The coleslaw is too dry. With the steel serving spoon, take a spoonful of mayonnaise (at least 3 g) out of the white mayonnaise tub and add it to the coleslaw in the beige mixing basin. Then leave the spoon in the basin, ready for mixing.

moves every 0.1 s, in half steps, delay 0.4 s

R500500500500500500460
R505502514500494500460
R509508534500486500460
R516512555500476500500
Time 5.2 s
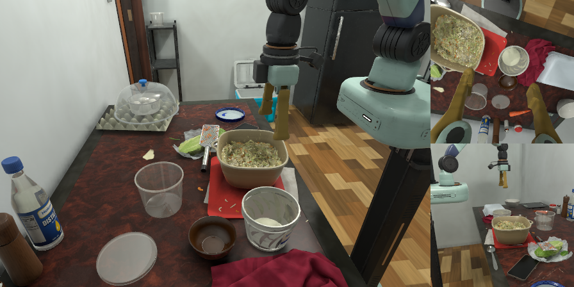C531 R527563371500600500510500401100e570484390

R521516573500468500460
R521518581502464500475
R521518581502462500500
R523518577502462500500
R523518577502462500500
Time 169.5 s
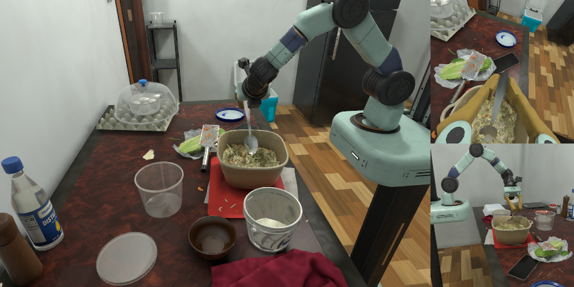C531 R520581445492566574599501510011e565511403

hold
hold
hold
hold
hold
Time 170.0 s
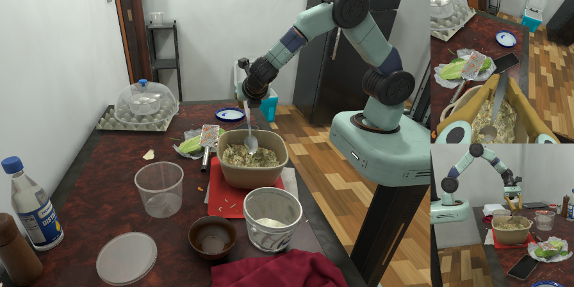C531 R520581445492566574599501510011e565511403

hold
hold
hold
hold
hold
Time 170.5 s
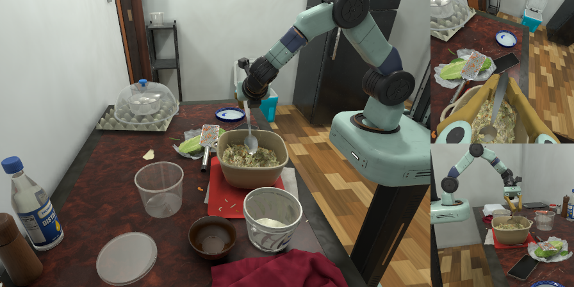C531 R520581445492566574599501510011e565511403

hold
hold
hold
hold
hold
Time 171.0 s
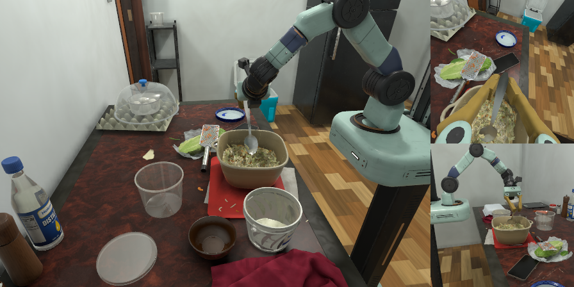C531 R520581445492566574599501510011e565511403

hold
hold
hold
hold
hold
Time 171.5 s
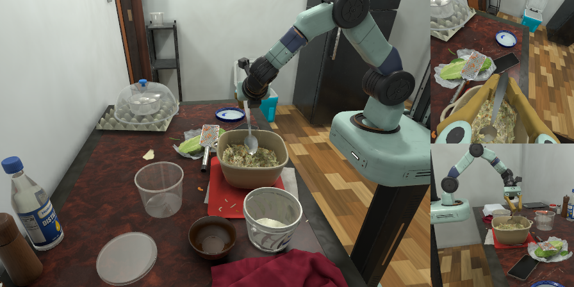C531 R520581445492566574599501510011e565511403

hold
hold
hold
hold
hold
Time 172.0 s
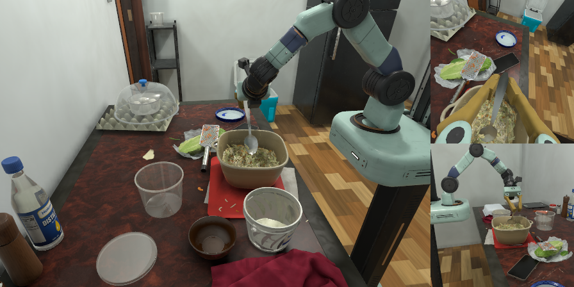C531 R520581445492566574599501510011e565511403

hold
hold
hold
hold
hold
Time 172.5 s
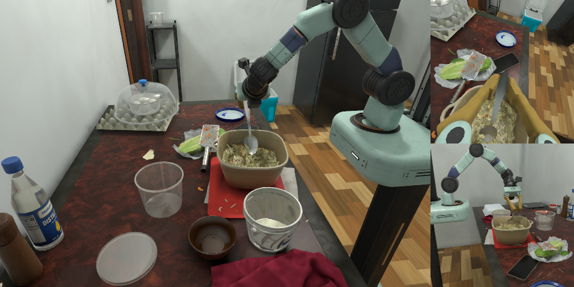C531 R520581445492566574599501510011e565511403

hold
hold
hold
hold
hold
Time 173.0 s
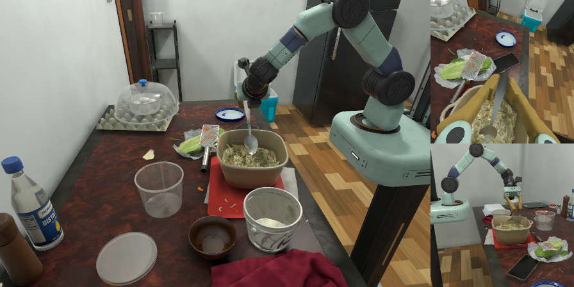C531 R520581445492566574599501510011e565511403

hold
hold
hold
hold
hold
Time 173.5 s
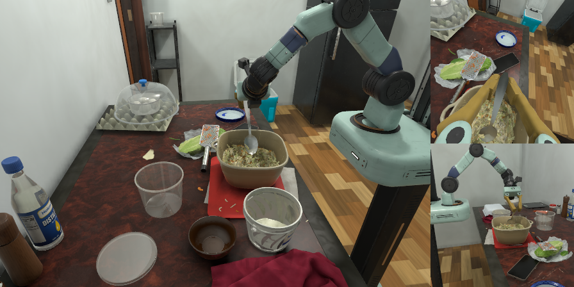C531 R520581445492566574599501510011e565511403

hold
hold
hold
hold
hold
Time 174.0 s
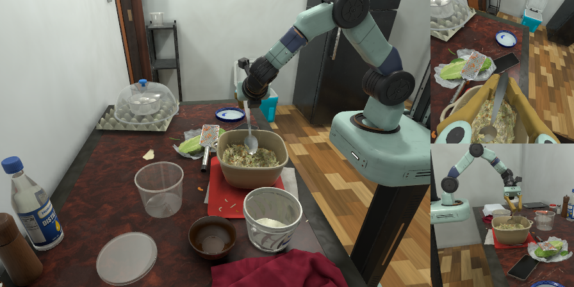C531 R520581445492566574599501510011e565511403

hold
hold
hold
hold
hold
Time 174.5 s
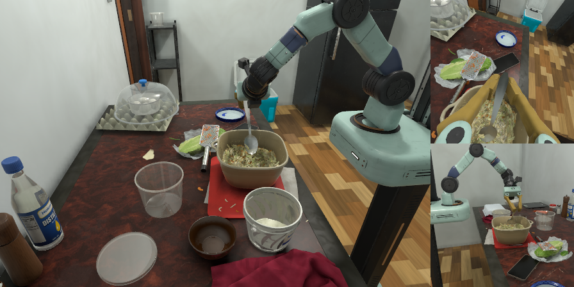C531 R520581445492566574599501510011e565511403

hold
hold
hold
hold
hold
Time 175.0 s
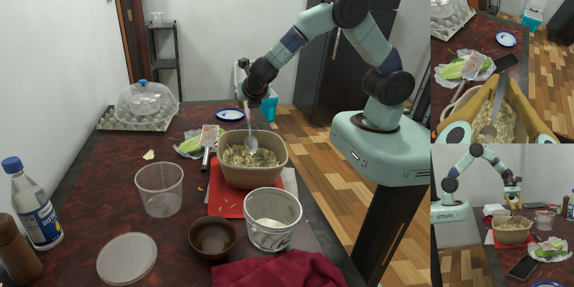C531 R520581445492566574599501510011e565511403

hold
hold
hold
R501486486508500500500
R505470472520500499500
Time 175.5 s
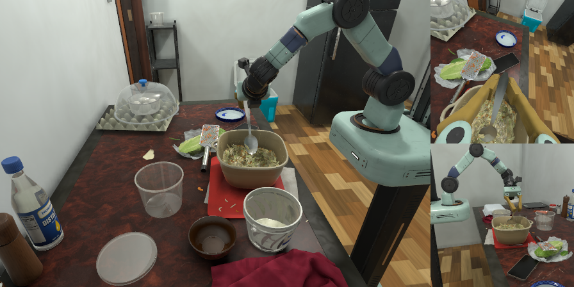C531 R520581445492566574599501510011e565511403

R506460456528502499500
R506454444534504499500
R506452438538502499500
R508452436536500499500
R510454438522490499500
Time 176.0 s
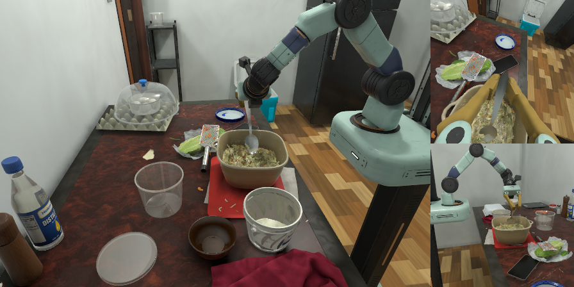C531 R521577441492559580599499510011e565511398

R510458440508478500500
R504470442498470498500
R494484440492466498500
R483494433490464498500
R479498423492464498500
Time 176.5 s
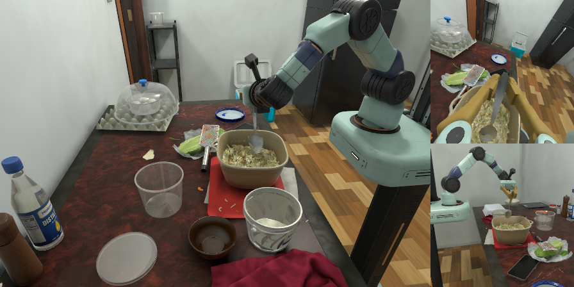C531 R522566425490537593599496512011e565514388

R479500417494464498500
R477502413494462498500
R475504411494462498500
R474506409494462498500
R475510411494460498500
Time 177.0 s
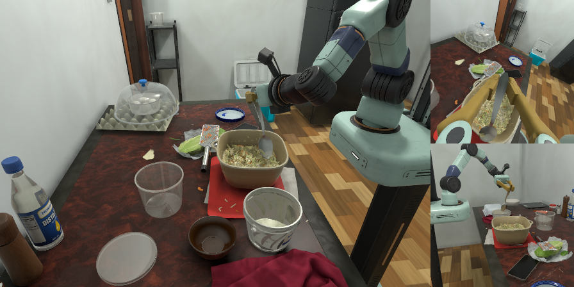C531 R520561408463541584591496542011e575508384

R475516413496460496500
R473526419496460494500
R471542429494462494500
R468564447494462490500
R464582461496462488500
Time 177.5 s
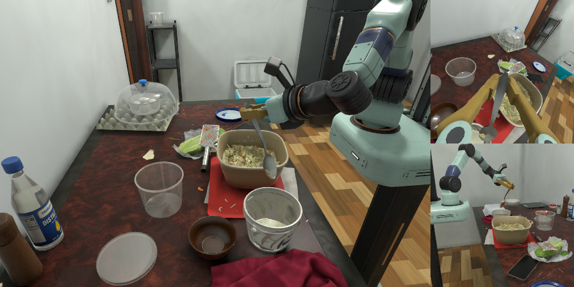C531 R514563384439545565572498569011e579509378

R465594471497464486500
R469596477497466484500
R475580481497472486500
R483560487498478490500
R492532492498488494500
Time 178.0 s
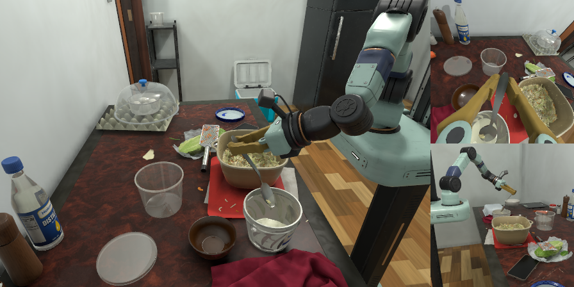C531 R506576368424551540545496589011e576514374

R500512498
hold
R500500502
hold
hold
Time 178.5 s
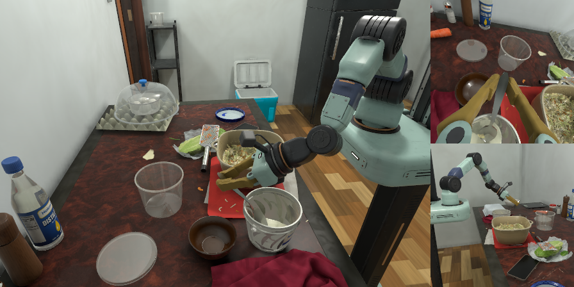C531 R500594363422558523525494597011e569521373

hold
hold
hold
hold
hold
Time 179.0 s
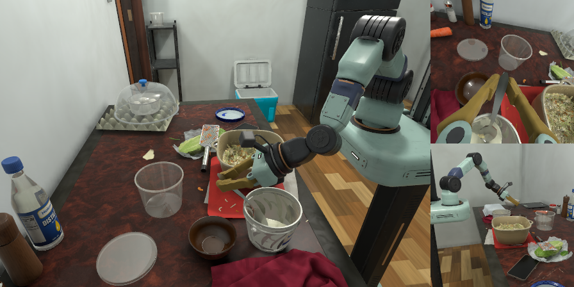C531 R500594363422559523524494597011e569520373

hold
R511498514490510506500
R523496525481520515500
R529496529477526517500
R531500529477528517500
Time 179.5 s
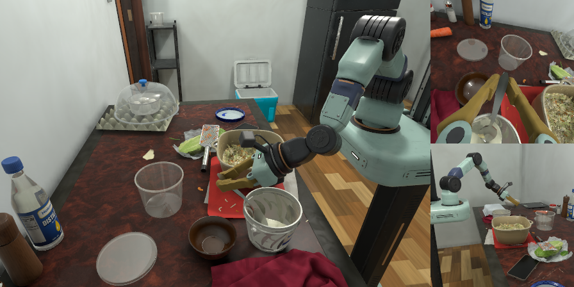C531 R500594363422559523524494597011e569520373

R533502529477528517500
R533506527477526517500
R537510525477528517500
R537514521477526515500
R522524509486516509500
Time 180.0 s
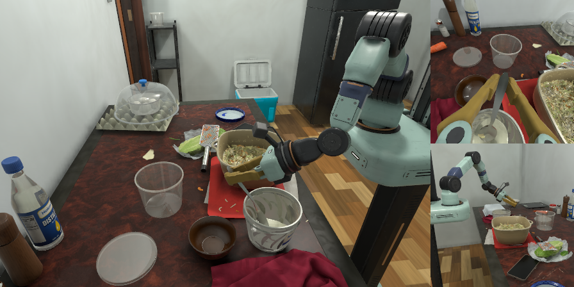C531 R506594369420553527540514591011e571519372

R506532498
R498528488500492490500
R497518486501482480500
R498510488507478474500
R496508490513478471500
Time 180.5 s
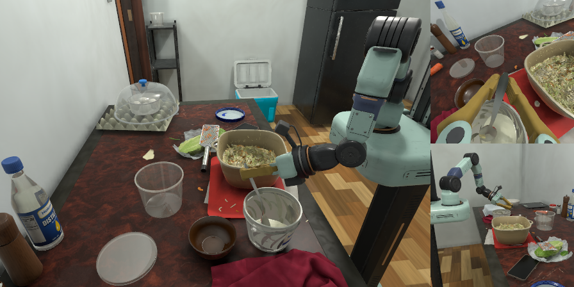C531 R514597374419548534554537576011e573521368

R494506492517482473500
R490504498519486475500
R482498513511494466500
R475494523498504454500
R475500527488514450500
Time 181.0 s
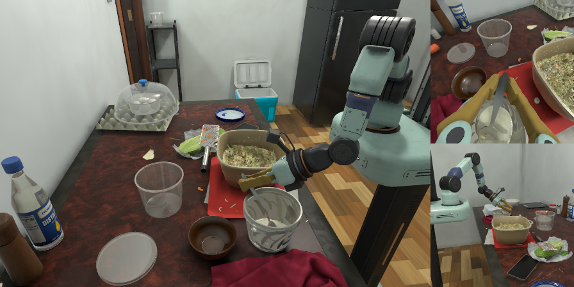C531 R513602371425560527549523584011e572520371

R481510527480520453500
R491520522474524455500
R497522518470522457500
R501518514473520465500
R502510512477518475500
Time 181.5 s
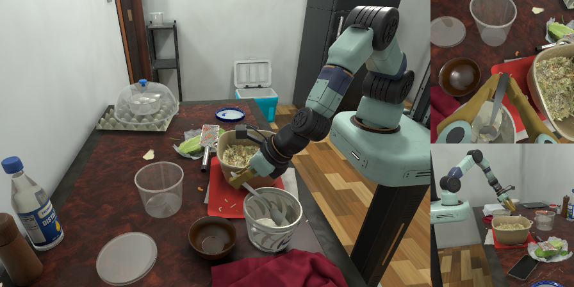C531 R508602375450582528552503585011e567517379

R502506506487510484500
hold
hold
hold
R500498500498500500500
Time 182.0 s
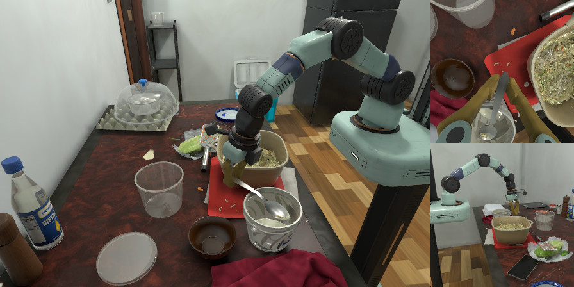C531 R507606380485598512568502573011e557523388

hold
hold
hold
hold
hold
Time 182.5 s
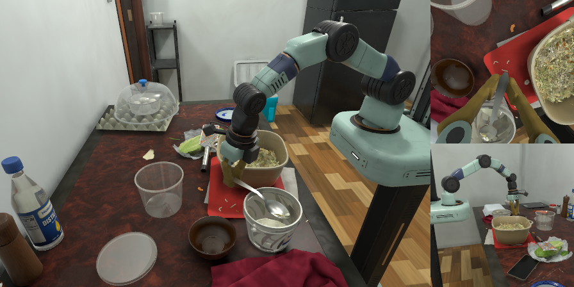C531 R507607380488599510569501572011e556524389

hold
hold
hold
hold
hold
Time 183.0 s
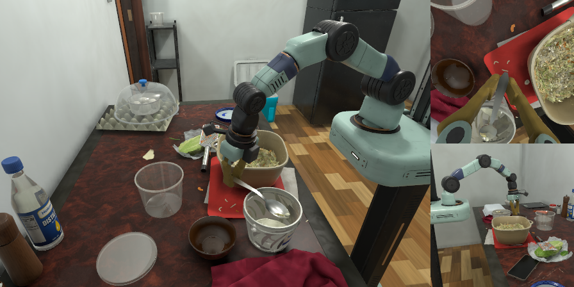C531 R507607380488599510569501572011e556524389

hold
hold
hold
hold
hold
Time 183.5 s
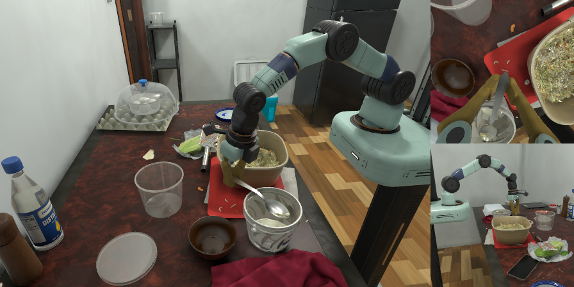C531 R507607380488599510569501572011e556524389

hold
hold
hold
hold
hold
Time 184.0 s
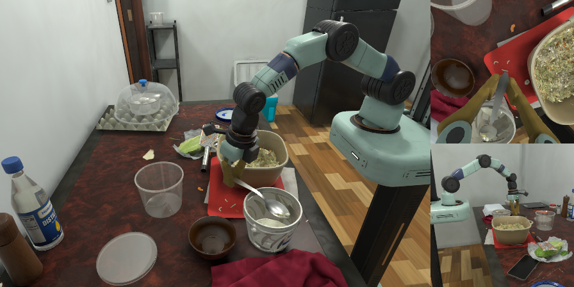C531 R507607380488599510569501572011e556524389

hold
hold
hold
hold
hold
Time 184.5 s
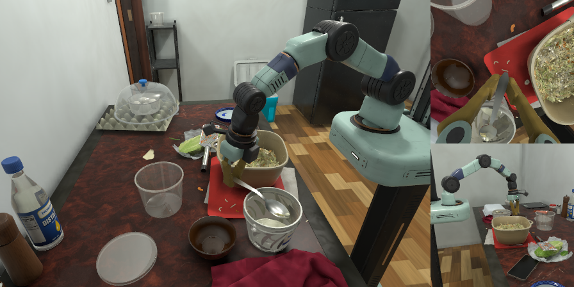C531 R507607380488599510569501572011e556524389

hold
hold
hold
hold
hold
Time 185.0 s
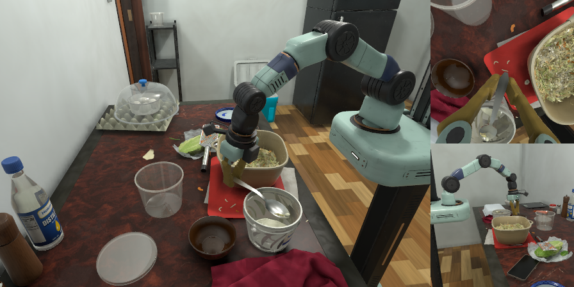C531 R507607380488599510569501572011e556524389

hold
hold
hold
hold
hold
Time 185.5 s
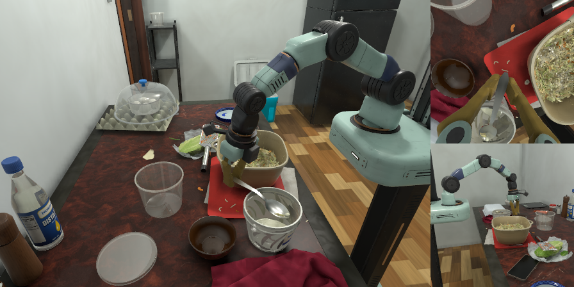C531 R507607380488599510569501572011e556524389

hold
hold
hold
hold
hold
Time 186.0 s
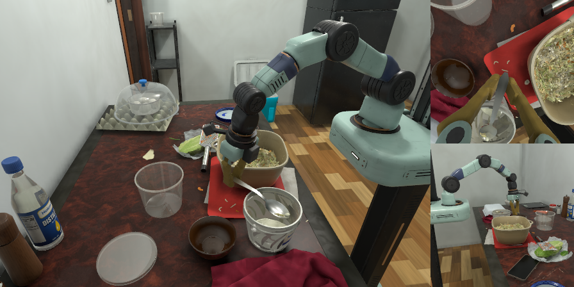C531 R507607380488599510569501572011e556524389

hold
hold
hold
hold
hold
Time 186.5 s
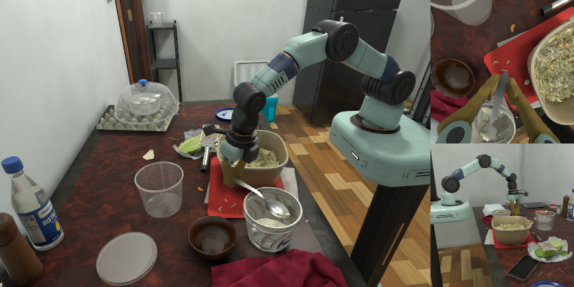C531 R507607380488599510569501572011e556524389

hold
hold
hold
hold
hold
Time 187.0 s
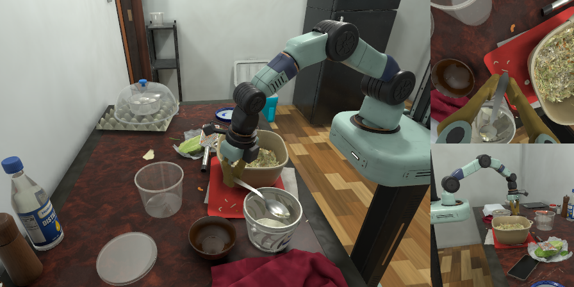C531 R507607380488599510569501572011e556524389

hold
hold
hold
hold
hold
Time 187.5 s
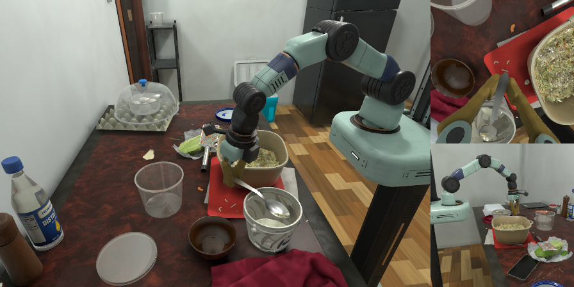C531 R507607380488599510569501572011e556524389

hold
hold
hold
hold
hold
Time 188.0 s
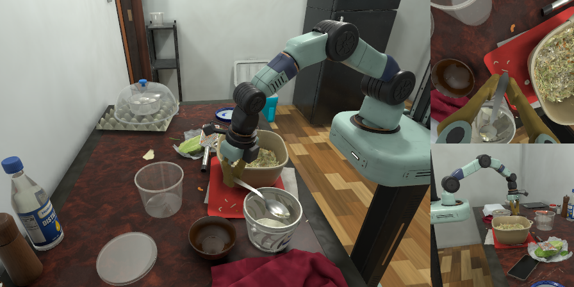C531 R507607380488599510569501572011e556524389

hold
hold
hold
hold
R498498502
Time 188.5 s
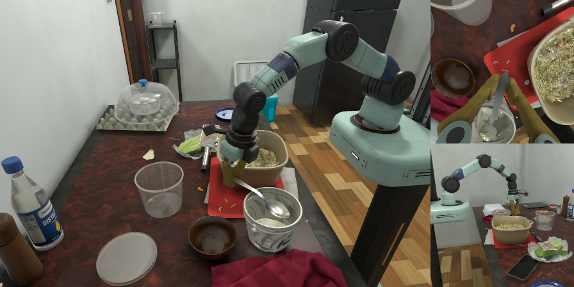C531 R507607380488599510569501572011e556524389

R493484514500504502500
R487468531498510502500
R490462550496522502500
R497464570498530502500
R509474584500534502500
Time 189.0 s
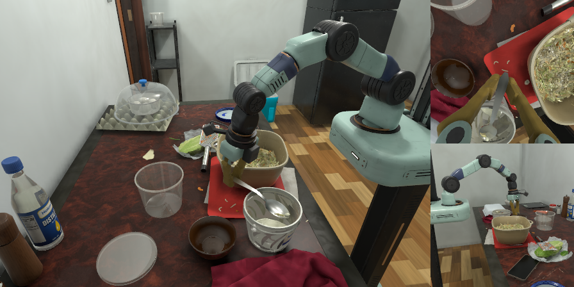C531 R507606380488599510569501572011e556524389

R520486591502532502500
R524492597504528500500
R524494601504522500500
R522496601504518500500
R522496599504516500500
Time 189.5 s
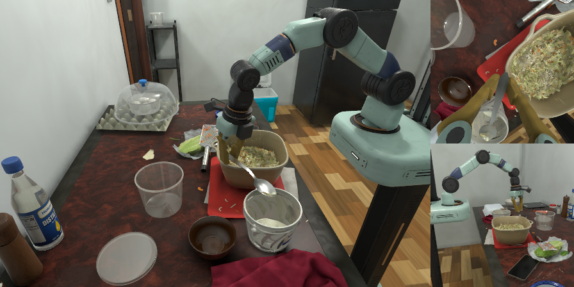C531 R506598395487599510583505556011e558518397

R520496599506514500500
R520496597506514500500
R522498597506514500500
R522500591508514502500
R517504567512512502500
